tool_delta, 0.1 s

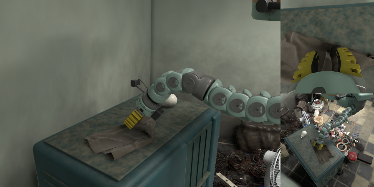R -23 390 801, -56 79 27, 45 1 90, 45. Camera 427, 0 34 94, 100 0 0

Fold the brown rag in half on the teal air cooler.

R497500507500500500499
